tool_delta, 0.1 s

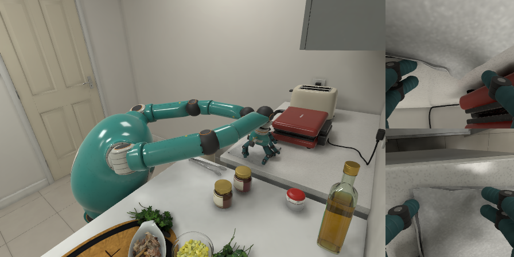R 260 589 878, -10 99 9, -76 -13 63, 72, tips 0 -45 145, 12 44 146, -12 44 146. L 384 585 963, 62 78 -7, 26 -13 96, 75, tips 0 46 146, 12 -45 147, -12 -45 147. Camera 614, -3 43 90, 100 7 0

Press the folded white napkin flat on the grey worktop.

R500500502500500500499t500500500i500499500m500500500 L502501498500500500501t500500500i500501500m500500500
